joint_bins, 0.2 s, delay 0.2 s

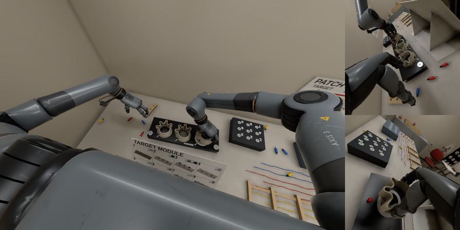R joints 78 27 -105 76 -93 92 -2, 436 -91 126, 1 0 -100, -35 -94 0, 79, tips 17 -3 123, 28 95 127, 6 90 125, -14 43 57. L joints 0 76 -17 110 106 -64 -72, 423 340 178, 0 1 -100, -11 99 1, 96, tips 17 11 122, 29 -104 124, 6 -104 125, -13 -40 67. Torso joints 816. Base. Head 17 57. Camera 117 21 757, 52 16 -84, 29 -96 0

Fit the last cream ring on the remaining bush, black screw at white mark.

126 125 127 124 127 127 127 171 128 128 128 128 128 128 128 128 128 128 128 128 128 128 128 128 128 128 128 255 128 128 128 128 128 128 128 128 128 128 128 128 128 128 128 128 128 128
